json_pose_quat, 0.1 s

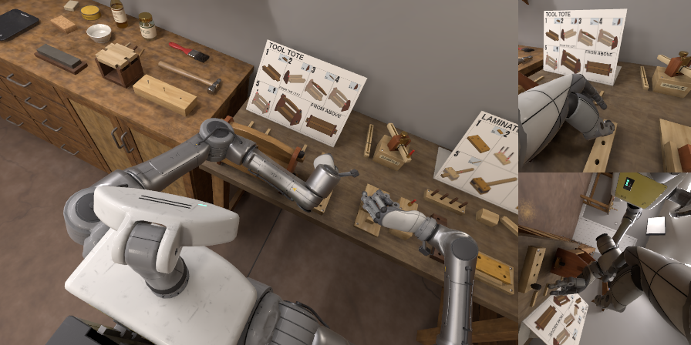R 534 -343 1094, 76 59 -27, -59 80 9, 18, tips 15 27 134, 16 74 135, 7 47 80, -11 43 71. L 654 -230 958, 32 -44 -84, -81 -59 0, 18, tips 15 -27 134, 16 -75 136, 7 -47 80, -11 -44 71. Base. Camera -10 -150 1815, 52 16 -84, 43 -90 10
{"right": {"position": [0.534, -0.343, 1.094], "rotation": [0.560, -0.222, 0.766, 0.223], "gripper": 0.018, "thumb": [0.015, 0.027, 0.134], "index": [0.016, 0.074, 0.135], "middle": [0.007, 0.047, 0.080], "ring": [-0.011, 0.043, 0.071]}, "left": {"position": [0.654, -0.230, 0.958], "rotation": [0.128, 0.855, -0.434, 0.253], "gripper": 0.018, "thumb": [0.015, -0.027, 0.134], "index": [0.016, -0.075, 0.136], "middle": [0.007, -0.047, 0.080], "ring": [-0.011, -0.044, 0.071]}, "base": [0.000, 0.000, 0.000]}

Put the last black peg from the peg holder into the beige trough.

{"right": {"position": [0.534, -0.342, 1.094], "thumb": [0.015, 0.026, 0.134]}, "left": {"position": [0.655, -0.230, 0.946], "rotation": [0.131, 0.856, -0.427, 0.261]}}
